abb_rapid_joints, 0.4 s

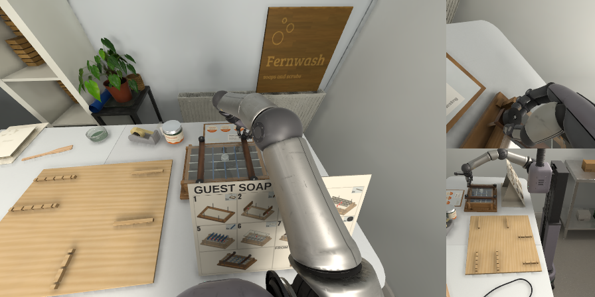R joints 118 -4 18 52 133 87 -55, 594 -149 103, -1 0 -100, -17 -99 0, 21, tips 12 22 105, 20 56 105, 5 54 105, -8 36 47. Torso joints 841. Base. Head -6 49. Camera 129 -8 562, 66 -6 -75, -10 -100 0
MoveAbsJ [117.5,-4.1,17.7,52.2,132.7,87.0,-54.7], vmax, fine, tool0;
g_MoveTo 20.5;
Set_thumb [12.0,22.0,104.6];
Set_index [20.1,56.1,105.4];
Set_middle [4.5,54.2,105.0];
Set_ring [-8.2,36.1,47.1];
Set_torso [841.5];
Set_base [0.0,0.0,0.0];
Set_head [-5.6,48.7];

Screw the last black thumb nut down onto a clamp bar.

MoveAbsJ [127.2,-0.1,19.3,72.1,121.8,68.5,-65.4], vmax, fine, tool0;
g_MoveTo 36.5;
Set_thumb [12.2,13.5,104.0];
Set_index [20.0,63.9,105.3];
Set_middle [4.5,64.3,104.9];
Set_ring [-8.2,35.1,50.0];
Set_base [0.0,0.2,0.0];
